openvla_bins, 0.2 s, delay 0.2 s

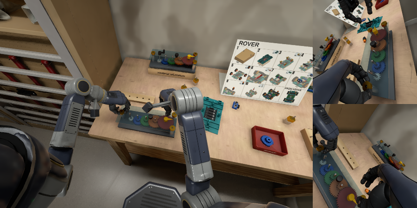R 39 22 620, 0 57 82, -22 -80 56, 29, tips 15 25 124, 24 69 125, 6 69 125, -10 40 66, -21 39 60. L -168 36 711, -1 57 82, -92 32 -22, 14, tips 17 -33 123, 24 -63 124, 6 -61 125, -10 -44 55, -22 -41 51. Base. Head 12 55. Camera 685, 0 -57 -82

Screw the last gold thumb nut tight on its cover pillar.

128 128 128 128 128 128 78 128 128 128 128 128 128 128 128 128 128 128 128 128 128 128 128 128 128 128 152 163 1 128 128 128 128 128 128 128 128 128 128 128 128 128 128 128 128 128 128 128 128
